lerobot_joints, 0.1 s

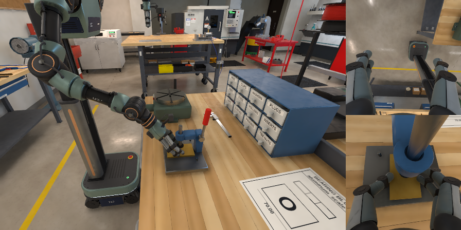R joints -8 43 73 49 -28 75, 500 -565 44, 66 -12 -75, -4 -99 12, 53, tips 0 -29 144, 12 46 146, -12 37 147. L joints -8 141 119 -46 60 -70, 411 362 456, 0 0 -100, 0 -100 0, 126, tips 0 75 145, 12 -74 147, -12 -74 147. Torso joints 937. Camera 422 -1073 499, 10 85 -51, 99 -12 -1
{"right_j1.pos": -7.7, "right_j2.pos": 42.6, "right_j3.pos": 72.5, "right_j4.pos": 49.2, "right_j5.pos": -28.0, "right_j6.pos": 74.9, "right_grip.pos": 42, "right_thumb_x.pos": 0.0, "right_thumb_y.pos": -29.3, "right_thumb_z.pos": 143.8, "right_index_x.pos": 11.5, "right_index_y.pos": 45.5, "right_index_z.pos": 146.3, "right_middle_x.pos": -11.5, "right_middle_y.pos": 36.9, "right_middle_z.pos": 147.2, "left_j1.pos": -8.2, "left_j2.pos": 141.0, "left_j3.pos": 118.6, "left_j4.pos": -45.8, "left_j5.pos": 60.5, "left_j6.pos": -69.7, "left_grip.pos": 100, "left_thumb_x.pos": 0.0, "left_thumb_y.pos": 75.1, "left_thumb_z.pos": 145.4, "left_index_x.pos": 11.5, "left_index_y.pos": -74.1, "left_index_z.pos": 146.5, "left_middle_x.pos": -11.5, "left_middle_y.pos": -74.1, "left_middle_z.pos": 146.5, "t1.pos": 937.1}

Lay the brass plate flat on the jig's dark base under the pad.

{"right_j1.pos": -11.4, "right_j2.pos": 46.7, "right_j3.pos": 76.3, "right_j4.pos": 52.8, "right_j5.pos": -28.1, "right_j6.pos": 77.4, "right_grip.pos": 43, "right_thumb_x.pos": 0.0, "right_thumb_y.pos": -30.2, "right_thumb_z.pos": 143.8, "right_index_x.pos": 11.5, "right_index_y.pos": 43.5, "right_index_z.pos": 146.3, "right_middle_x.pos": -11.5, "right_middle_y.pos": 37.8, "right_middle_z.pos": 147.3, "left_j1.pos": -7.9, "left_j2.pos": 140.7, "left_j3.pos": 118.8, "left_j4.pos": -46.1, "left_j5.pos": 60.6, "left_j6.pos": -69.5, "left_grip.pos": 100, "left_thumb_x.pos": 0.0, "left_thumb_y.pos": 75.2, "left_thumb_z.pos": 145.4, "left_index_x.pos": 11.5, "left_index_y.pos": -74.1, "left_index_z.pos": 146.5, "left_middle_x.pos": -11.5, "left_middle_y.pos": -74.1, "left_middle_z.pos": 146.5, "t1.pos": 937.2}
